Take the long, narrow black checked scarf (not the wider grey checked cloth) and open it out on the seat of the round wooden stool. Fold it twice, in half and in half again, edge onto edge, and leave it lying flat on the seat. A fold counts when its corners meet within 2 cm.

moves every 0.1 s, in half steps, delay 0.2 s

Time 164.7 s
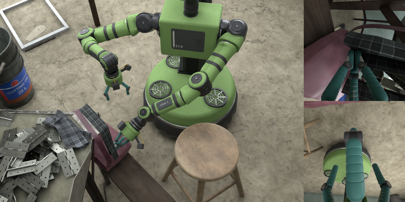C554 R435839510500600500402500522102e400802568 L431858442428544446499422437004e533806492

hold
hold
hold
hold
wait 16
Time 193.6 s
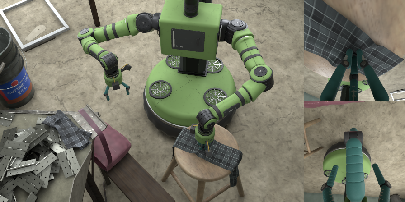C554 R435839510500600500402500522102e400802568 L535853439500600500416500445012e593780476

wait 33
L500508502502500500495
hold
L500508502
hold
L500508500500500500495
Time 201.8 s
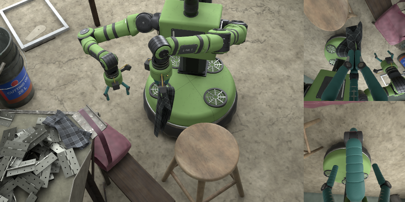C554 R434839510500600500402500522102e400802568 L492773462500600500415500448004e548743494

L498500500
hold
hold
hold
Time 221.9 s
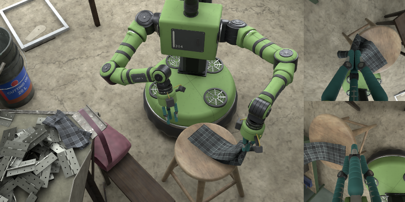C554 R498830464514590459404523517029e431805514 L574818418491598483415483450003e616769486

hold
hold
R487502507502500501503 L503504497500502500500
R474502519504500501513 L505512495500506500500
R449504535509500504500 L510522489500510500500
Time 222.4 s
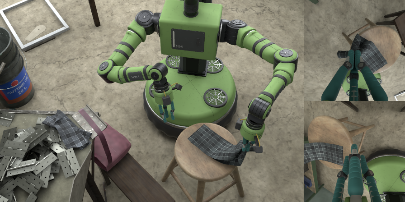C554 R497829465514591460404522518029e430805515 L574819418491598483415483450003e616769486

R431506547514500505510 L513530487500512500500
R415508559518500506500 L517538484500516500500
R407510565520500506510 L519542483500518500500
R404510570520500506500 L519542483500518500500
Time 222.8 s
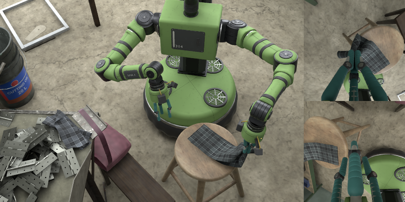C554 R488830471512593465404519519052e423805521 L575822416490598484412483455003e616772486

R402510571520500508510 L519542483500518500500
R402510571520498508500 L519542483500518498500
R401508569520500508510 L519540483500516500500
R403508568520500508500 L519536483500512500500
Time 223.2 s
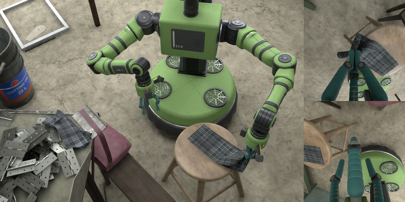C554 R472831483509597475403514520071e412803534 L579829413488598485408483464003e615775485

R407508567520500508510 L517530484500510500500
R409508565520500508500 L515524486
R410508563518500506511 L513520487
R413508560518500506500 L513518487
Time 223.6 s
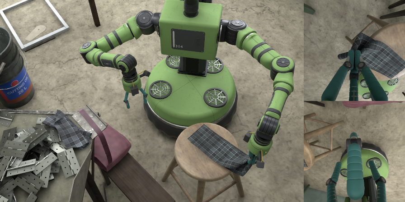C554 R455833494505599486403508521090e404800549 L582835410487598487406483471003e614779483

R421506556516500506503 L511516487
R437506546514500505500 L510514491
R453504534509500504500 L509510494
R474502521507500503500
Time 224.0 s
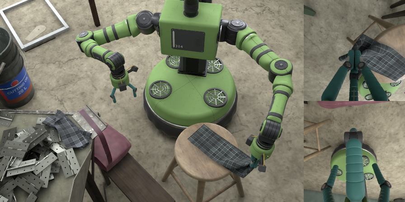C554 R441834504501600496402502521102e400796562 L584839408487598487405484472003e612780482

R488500509
L500500498
hold
hold
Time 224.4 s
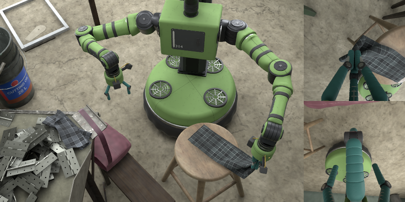C554 R436835508500600500402500522102e399795565 L585839408487598486405484472003e612781482

hold
R514500490498500499500 L497496503
R530500480493500497491e505504476 L493490506e502486501
R558500466491500496500e509512453 L490482511501500498500
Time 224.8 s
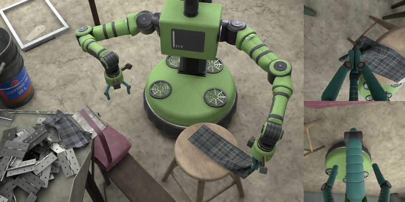C554 R437834507500600500402500522102e399795564 L585839407487598486405484472003e612781482

R580500454487500497483 L487474513503500497500
R598500446485500495500 L482470519505500497500
R607500440482500494492 L480466519505500497500
R612498436482500492500 L478466522505500495500
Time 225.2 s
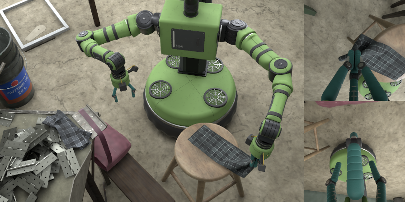C554 R448835500502600493402503522084e402798554 L582836409488599488405485472003e612778483

R614498436482500492492e547510403 L478464520505500495500
R614500434482500494500e551502404 L478464520
R614498434480500494492 L478464520505500497500
R614498434480500494500 L478464522505500497500
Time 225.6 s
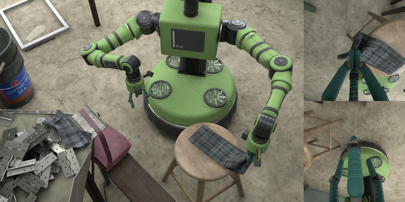C554 R468834489506598483403509521068e410801537 L579830413491599490405489471003e611774483

R614498436480500492492 L478464520505500497500
R614498436482500492500 L478464520505500495500
R614500436482500492492 L478464520
R612500434482500492500 L476464520505500495500
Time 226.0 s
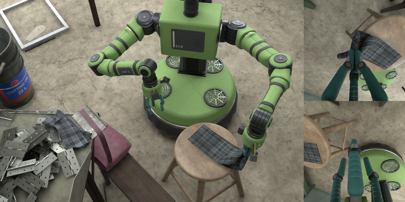C554 R487834478509596472403515520052e422803521 L575823416493600493405492471003e610771483

R608504437482500494494 L478464520505500497500
R601512439485500495500 L478464522505502497500
R591522443486500495497 L478466522505500497500
R578534447 L478468522505500495500e485476499
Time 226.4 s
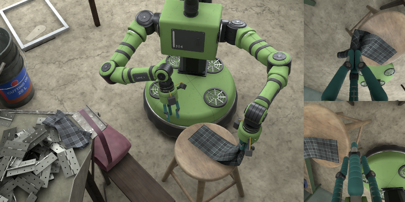C554 R506835468512592463404520518038e436805511 L571817420496600495405495471003e608768483

R565546452495500497496 L478468520505500495500e484476500
R555552456 L481468517505500495500e482474500
R548550462 L483472516505500497500e486484501
R538542468 L485478514
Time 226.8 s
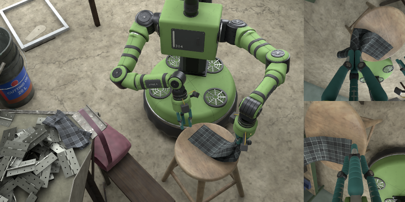C554 R518841459514591460404522518031e447808506 L568812423499600498404498471003e606764483

R527532477 L488484511
R516520488
hold
hold
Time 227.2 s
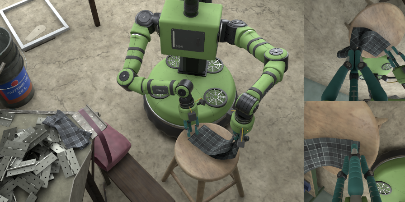C554 R524847455514591460404522518031e453810505 L565809425500600500404499471003e604763483

R500500498
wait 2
R500504500
R500508502
R502516501
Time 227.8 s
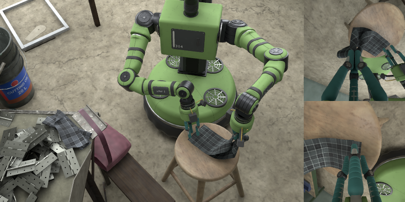C554 R524848454514591460404523517031e453810505 L565808425499600500404499471003e604763483

R502518501
R507514496
R511508493
R514508489
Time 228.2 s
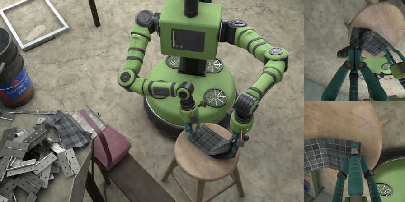C554 R525850455514590460404523518031e454812505 L565808425499600500404499471003e604763483

R517508486
R517508484
R519508483e519490491
R515508484e513494495
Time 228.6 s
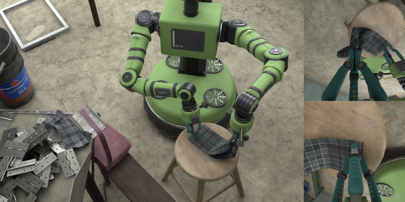C554 R527850453514591460404522517031e457811504 L565808425499600499404499471003e604763483

R513508487498500500500
hold
hold
R503508495
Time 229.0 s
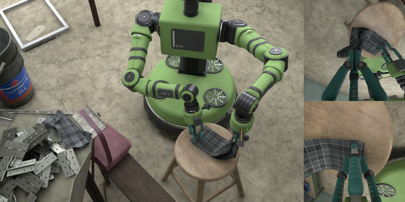C554 R529850451513591460404521517031e459810503 L565808425499600500404499471003e604763483

hold
hold
R498504499 L484492512501500498500
R494502499 L467482526
R488500501 L444468548
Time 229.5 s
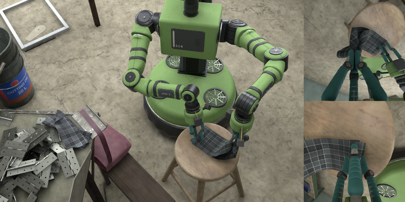C554 R529850451513591460404522517031e459810503 L565808425499600500404499471003e604763483

R480498501 L429458564
R477498497 L419452575e485466508
R478500493 L419452575e480462509
R484500492 L433460565
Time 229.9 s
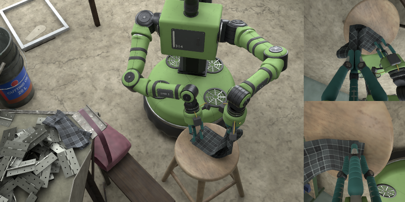C554 R527850451514591460404522517031e457810504 L556803434501600500404500471003e603759483

R487502491 L452472548
R495502489 L474484527
R503504485
R508504484
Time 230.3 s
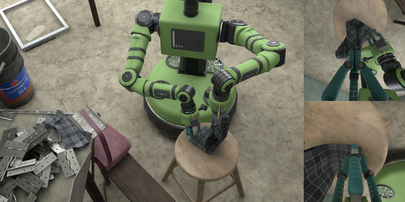C554 R525850450514591460404522517031e455810504 L545796444501600500404501471003e600754484

R510504483
R509504486
R509504487 L500502498
R506504490
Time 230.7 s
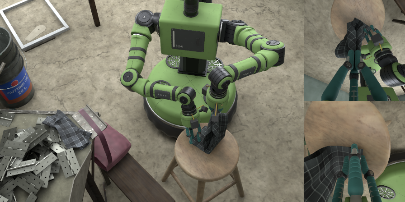C554 R526850447513591460404522517031e458809504 L544796445501600500404501471003e600754484

hold
hold
hold
L500500500
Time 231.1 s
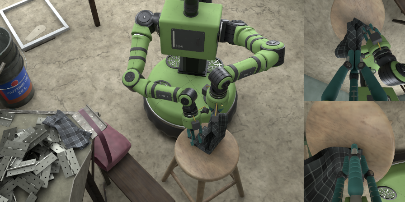C554 R527850446513591460404522517031e459809503 L544796445500600500404500471003e599754484

hold
hold
hold
hold
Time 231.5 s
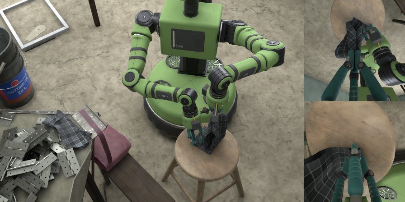C554 R527850446513591460404522517031e459809503 L544796445500600500404500471003e599754484

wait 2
R495502503 L503504495
R490498511 L508506492
R480488521 L515514486500502500500
R471476534 L522518480
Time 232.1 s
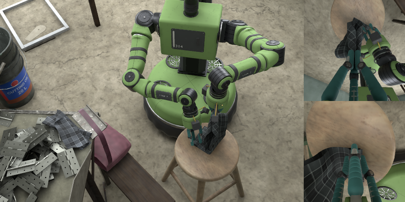C554 R526850446514591460404522517031e458809503 L544796445500600500404500471003e600754484

R459458551 L527528475
R445448564502500500505 L532534472
R429446572504500501500e423478522 L532536472
R417452575509500502512 L528534473
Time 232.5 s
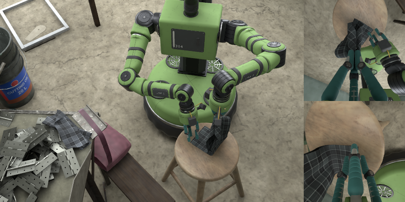C554 R521845452514590459404522517031e450808506 L548799441500600500404500471003e602757484

R403464575513500503500 L523530476
R392476575515500505509 L518526481
R386484572518500506500 L517524484
R384488573518500506509 L513522487
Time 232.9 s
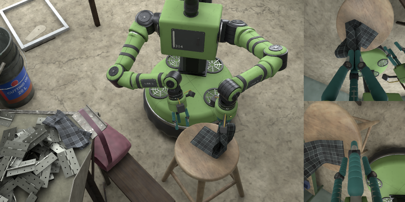C554 R507838465513592464404521518048e435806512 L553805437500600500404500471003e604760483

R383488571520500506500 L513522487
R383490571520500506510 L513522487
R383492571520500508500 L513520487
R383496571518500508509 L512518489
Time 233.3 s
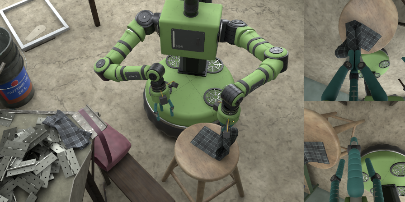C554 R487835477510596473403516520065e420804523 L555809434500600500404500471003e604762483

R382498573518500508500 L510516489
R382500573520500508510 L508516492e502500501
R381502571520500506500 L506514492
R383504571520500506510 L506514492
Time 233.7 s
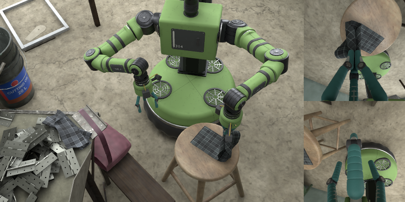C554 R467835489506598483403510521083e408801539 L557812432500600500404500471003e605764482

R387504570518500506500 L506512492
R394502566516500506504 L507514494
R412502554514500505500 L507510494
R432500541511500504500 L505508495
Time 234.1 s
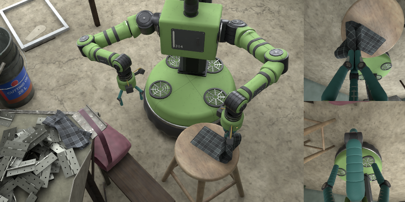C554 R448835501503600493403504522101e400796558 L558814431500600500404500472003e605764482

R460500524
R480500511
hold
hold
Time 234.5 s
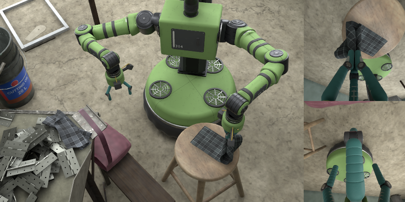C554 R437835508501600499402501522102e399793566 L559816430500600500404500471003e605765482

hold
R518500490498500500497 L505504497500500502500
R538498479496500499489e506506464 L513510493499500502500
R567496461491500498500 L523518484
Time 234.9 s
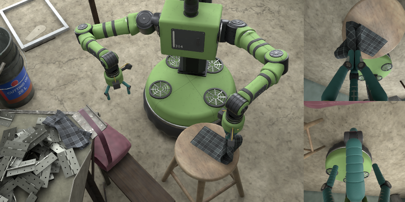C554 R437835508501600499402501522102e399793566 L559816430500600500404500472003e605765482

R586494449489500498490 L530524479497500503500
R605494438487500497500 L535526473495500505500
R612494434486500495492 L539530472495500505500
R617492431485500495500 L541528472495498505500
